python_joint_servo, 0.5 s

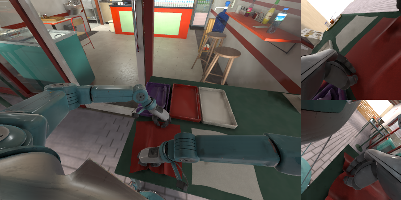R joints 85 7 -112 111 66 -36 5, 255 101 14, 0 0 -100, -28 96 0, 14, tips 16 36 122, 21 65 125, 4 65 124. L joints 62 49 -75 104 81 -49 -28, 447 140 14, 0 0 -100, -27 96 0, 9, tips 16 -38 121, 21 -59 124, 4 -66 124. Torso joints 299. Base. Head 28 46. Camera 142 38 535, 61 33 -72, 47 -88 0
right.servo_j([1.481, 0.127, -1.958, 1.936, 1.144, -0.634, 0.092])
right.gripper.move(0.014)
right.move_thumb(0.016, 0.036, 0.122)
right.move_index(0.021, 0.065, 0.125)
right.move_middle(0.004, 0.065, 0.124)
left.servo_j([1.074, 0.855, -1.309, 1.815, 1.409, -0.857, -0.481])
left.gripper.move(0.009)
left.move_thumb(0.016, -0.038, 0.121)
left.move_index(0.021, -0.059, 0.124)
left.move_middle(0.004, -0.066, 0.124)
torso.move(0.299)
base.move(0.000, 0.000, 0.000)
head.move(0.489, 0.804)

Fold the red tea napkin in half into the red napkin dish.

right.servo_j([1.478, 0.128, -1.961, 1.933, 1.144, -0.634, 0.089])
right.gripper.move(0.000)
right.move_thumb(0.017, 0.052, 0.118)
right.move_index(0.020, 0.052, 0.121)
right.move_middle(0.004, 0.057, 0.123)
left.servo_j([1.073, 0.854, -1.310, 1.811, 1.408, -0.859, -0.481])
left.gripper.move(0.018)
left.move_thumb(0.015, -0.031, 0.124)
left.move_index(0.022, -0.064, 0.125)
left.move_middle(0.004, -0.064, 0.126)
